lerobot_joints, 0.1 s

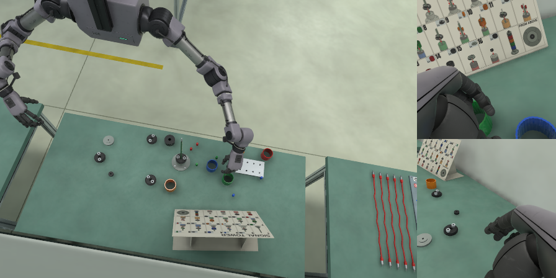R joints 0 53 124 80 -72 8, 421 -290 237, -21 37 -91, 87 50 0, 96, tips 15 -12 123, 26 105 124, 5 106 125, -16 106 122, -40 102 103. L joints 10 53 63 79 -52 -14, 469 628 80, 4 -32 -95, -98 -20 3, 16, tips 15 -24 124, 22 -66 126, 5 -43 74, -11 -41 66, -27 -38 60. Torso joints 481. Base. Camera 954 482 1452, -42 3 -91, -15 98 10
{"right_j1.pos": 0.4, "right_j2.pos": 53.1, "right_j3.pos": 124.5, "right_j4.pos": 80.2, "right_j5.pos": -71.9, "right_j6.pos": 7.6, "right_grip.pos": 100, "right_thumb_x.pos": 15.1, "right_thumb_y.pos": -12.1, "right_thumb_z.pos": 123.0, "right_index_x.pos": 25.9, "right_index_y.pos": 105.5, "right_index_z.pos": 124.4, "right_middle_x.pos": 5.0, "right_middle_y.pos": 106.4, "right_middle_z.pos": 125.3, "right_ring_x.pos": -16.1, "right_ring_y.pos": 106.3, "right_ring_z.pos": 121.7, "right_little_x.pos": -39.7, "right_little_y.pos": 102.1, "right_little_z.pos": 103.1, "left_j1.pos": 10.2, "left_j2.pos": 53.0, "left_j3.pos": 62.7, "left_j4.pos": 78.8, "left_j5.pos": -52.4, "left_j6.pos": -13.7, "left_grip.pos": 17, "left_thumb_x.pos": 15.0, "left_thumb_y.pos": -23.9, "left_thumb_z.pos": 124.2, "left_index_x.pos": 22.2, "left_index_y.pos": -66.2, "left_index_z.pos": 125.6, "left_middle_x.pos": 5.0, "left_middle_y.pos": -43.4, "left_middle_z.pos": 74.4, "left_ring_x.pos": -11.4, "left_ring_y.pos": -40.6, "left_ring_z.pos": 65.8, "left_little_x.pos": -27.0, "left_little_y.pos": -37.6, "left_little_z.pos": 59.9, "t1.pos": 480.9, "forward.pos": 0.0, "left.pos": 0.0, "turn_left.pos": 0.0}

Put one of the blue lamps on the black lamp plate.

{"right_j1.pos": 0.5, "right_j2.pos": 53.1, "right_j3.pos": 124.5, "right_j4.pos": 80.1, "right_j5.pos": -72.0, "right_j6.pos": 7.7, "right_grip.pos": 100, "right_thumb_x.pos": 15.0, "right_thumb_y.pos": -12.0, "right_thumb_z.pos": 123.1, "right_index_x.pos": 25.9, "right_index_y.pos": 105.4, "right_index_z.pos": 124.4, "right_middle_x.pos": 5.0, "right_middle_y.pos": 106.3, "right_middle_z.pos": 125.3, "right_ring_x.pos": -16.1, "right_ring_y.pos": 106.2, "right_ring_z.pos": 121.8, "right_little_x.pos": -39.7, "right_little_y.pos": 102.0, "right_little_z.pos": 103.2, "left_j1.pos": 11.2, "left_j2.pos": 53.3, "left_j3.pos": 57.9, "left_j4.pos": 75.7, "left_j5.pos": -48.0, "left_j6.pos": -8.4, "left_grip.pos": 2, "left_thumb_x.pos": 15.5, "left_thumb_y.pos": -31.0, "left_thumb_z.pos": 122.6, "left_index_x.pos": 21.6, "left_index_y.pos": -60.7, "left_index_z.pos": 123.4, "left_middle_x.pos": 5.0, "left_middle_y.pos": -43.4, "left_middle_z.pos": 72.9, "left_ring_x.pos": -11.3, "left_ring_y.pos": -40.6, "left_ring_z.pos": 64.3, "left_little_x.pos": -27.0, "left_little_y.pos": -37.1, "left_little_z.pos": 58.0, "t1.pos": 480.9, "forward.pos": 0.0, "left.pos": 0.1, "turn_left.pos": 0.0}
